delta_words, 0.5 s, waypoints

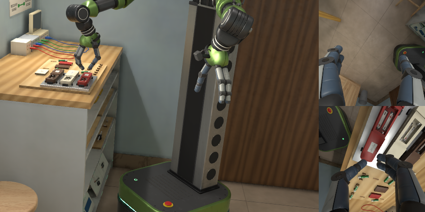R -266 538 1988, -10 100 0, -86 -8 -50, 23, tips 0 -20 145, 12 20 147, -12 20 146. L 201 427 1395, -4 99 -12, -47 9 88, 126, tips 0 75 145, 12 -74 147, -12 -74 147. Base. Camera 1413, 3 33 94, 100 -10 0

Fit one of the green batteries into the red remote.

R left 7 up 1 away 48 tipaway 1 ccw 38 tipleft 3 close 19t500513496i500489497m500490497 L right 0 tipaway 0 B500500500
